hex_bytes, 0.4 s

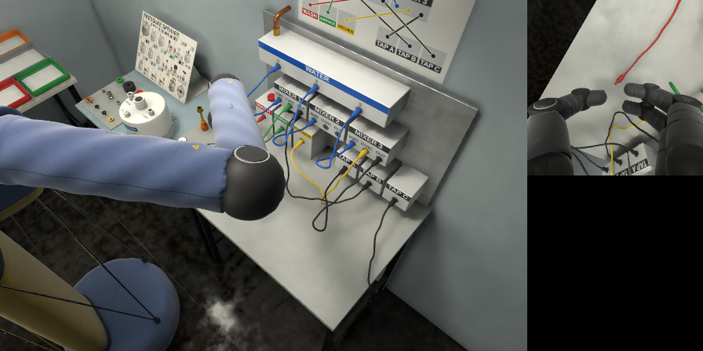R -132 991 749, 10 99 1, 11 -2 99, 24, tips 0 -24 159, 15 22 160, -15 22 160. Base. Camera 1961, -5 80 60, 100 6 0

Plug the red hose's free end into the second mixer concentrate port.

8007C897C83A804AFCD78800800800800800800800800800800800800
